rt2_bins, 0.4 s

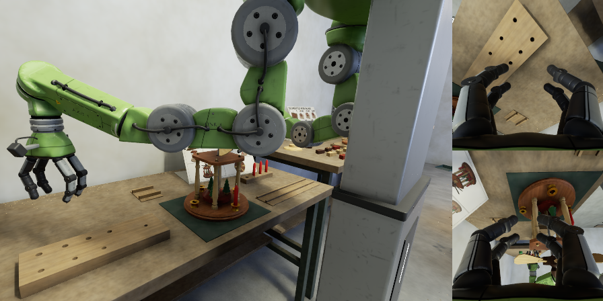R 459 -118 959, 0 58 -82, -100 0 0, 30, tips 18 -23 147, 18 23 147, -18 23 146, -18 -23 146. L 430 504 921, 0 0 -100, 74 68 0, 63, tips 19 39 146, 18 -39 147, -18 -39 147, -18 38 146. Base. Camera -215 555 1160, 71 -67 -22, -68 -74 5

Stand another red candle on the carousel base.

0 136 79 114 128 128 128 193 128 128 128 128 128 128 128 128 128 128 128 128 128 128 128 128 128 128 129 128 128 128 128 128 128 128 128 128 128 128 128 128 128 128
